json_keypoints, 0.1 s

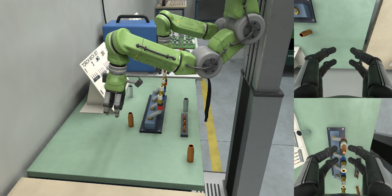R 317 -142 186, 0 0 -100, -100 -2 0, 25, tips 18 -21 147, 18 21 146, -18 21 146, -18 -20 147. L 469 305 200, 17 0 -99, 0 100 0, 34, tips 18 25 147, 18 -25 146, -18 -25 146, -18 25 146. Base. Camera 230 1089 652, 13 -88 -45, -99 -13 -3
{"right": {"points": [317.6, -141.9, 305.6, 340.0, -141.8, 185.5, 294.5, -142.7, 185.6], "thumb": [18.0, -20.9, 146.6], "index": [18.4, 20.6, 146.3], "middle": [-18.4, 20.9, 146.2], "ring": [-18.4, -20.4, 146.7]}, "left": {"points": [449.3, 305.5, 317.9, 469.4, 332.3, 199.5, 469.3, 277.9, 199.7], "thumb": [18.3, 25.2, 146.6], "index": [18.4, -25.2, 146.3], "middle": [-18.4, -25.0, 146.3], "ring": [-18.4, 24.8, 146.4]}, "base": [0.0, 0.0, 0.000]}

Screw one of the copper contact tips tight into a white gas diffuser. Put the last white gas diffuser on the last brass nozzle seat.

{"right": {"points": [313.7, -142.4, 306.1, 335.1, -135.9, 186.1, 291.6, -149.8, 186.2], "thumb": [17.9, -21.0, 145.8], "index": [18.4, 20.7, 146.2], "middle": [-18.4, 21.0, 146.1], "ring": [-18.4, -20.7, 146.8]}, "left": {"points": [449.4, 305.6, 317.9, 469.5, 332.4, 199.5, 469.3, 278.0, 199.7], "thumb": [18.3, 25.5, 146.5], "index": [18.4, -25.1, 146.3], "middle": [-18.4, -24.2, 146.2], "ring": [-18.4, 24.3, 146.3]}, "base": [0.1, 0.1, 0.000]}
